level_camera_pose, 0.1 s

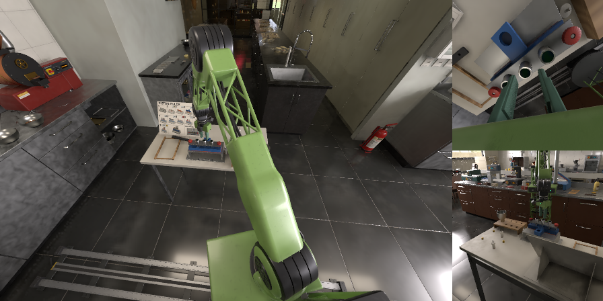R -159 739 839, 0 100 0, 87 0 -49, 39. Base. Camera 938, 0 72 69, 100 0 0
R460685460500600500587500451039 B500500500

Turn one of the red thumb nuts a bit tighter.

R458685460500600500594500465039
